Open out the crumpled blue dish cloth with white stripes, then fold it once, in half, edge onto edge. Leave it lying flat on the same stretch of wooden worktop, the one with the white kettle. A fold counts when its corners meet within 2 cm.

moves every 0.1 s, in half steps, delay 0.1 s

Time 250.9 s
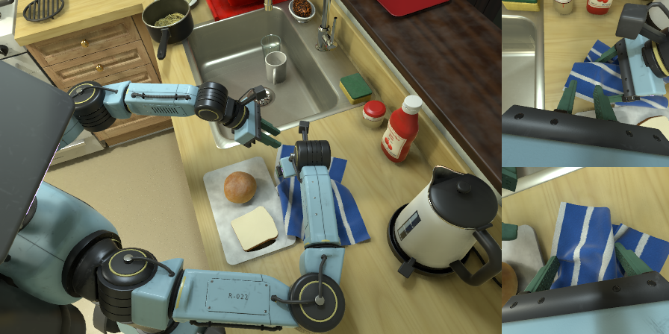C557 R510707375489590541597500525096e508663277 L498685385566575501501500400030e387648391

R493504511500492500500
R496504504
hold
hold
R502488500 L500504502
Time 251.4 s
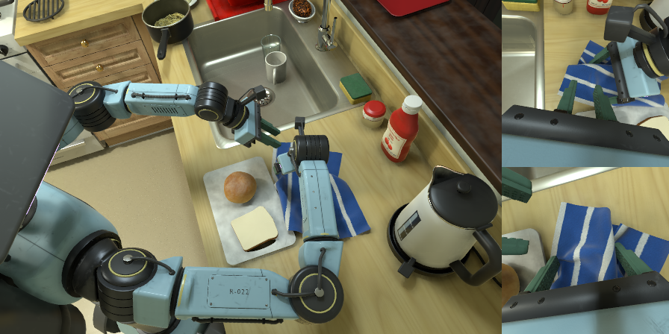C557 R508707378487590541595500530096e508664281 L498685385566575501501500400030e387648391

R504470502500504500497 L501506506
R511444505500512500500 L501510514
R517432507500522500491 L502514518
R527450510500550500500 L501514516500502498500
R537480513500574498489 L501512514
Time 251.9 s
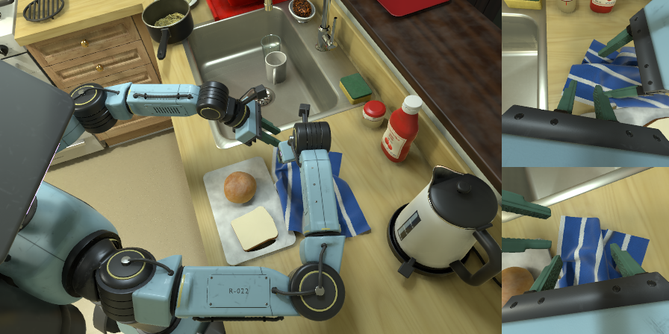C557 R512694379496590543600500509084e509661283 L499688388567574500500500400030e387650392

R544496516500586498500 L502512518
R550502516502588500489 L502514518500502500503
R551504513502588498500 L503514516
R551504511502588498489 L503512514
R549504512502588498500 L501512514500502498496
